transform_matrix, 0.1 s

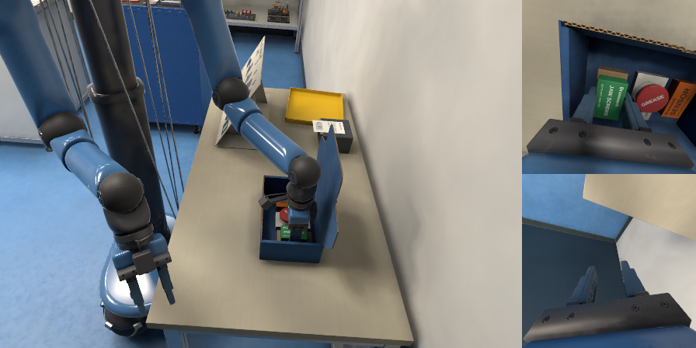R 663 -127 1033, 57 -2 -82, 3 100 0, 44. L 588 264 926, 1 0 -100, -84 54 0, 43. Base. Camera 1038 -158 1677, -62 41 -67, 51 86 6
right matrix: -0.819 0.032 0.574 0.663 0.026 1.000 -0.017 -0.127 -0.574 0.001 -0.819 1.033; gripper: 0.044
left matrix: -0.540 -0.841 0.007 0.588 -0.841 0.540 0.005 0.264 -0.008 -0.004 -1.000 0.926; gripper: 0.043
base: 0.000 0.000 0.000

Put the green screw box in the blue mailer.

right matrix: -0.821 -0.034 0.570 0.660 -0.027 0.999 0.020 -0.124 -0.570 0.001 -0.822 1.033
left matrix: -0.540 -0.841 0.005 0.588 -0.841 0.540 0.005 0.264 -0.007 -0.002 -1.000 0.925; gripper: 0.034
